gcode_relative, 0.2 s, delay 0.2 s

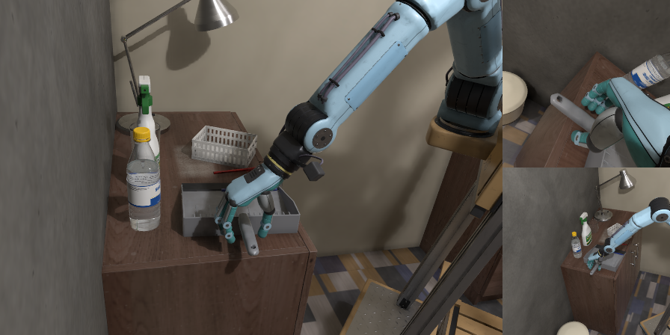R 522 571 50, -5 2 -100, 71 70 -2, 45, tips 15 16 124, 21 77 125, 4 76 125, -13 76 122, -27 75 110. Camera 223 1135 532, 42 -78 -47, -86 -51 9

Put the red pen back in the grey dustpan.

G91 G1 X0.0 Y-0.5 Z0.7 A0.0 B0.0 C0.0 S56.9
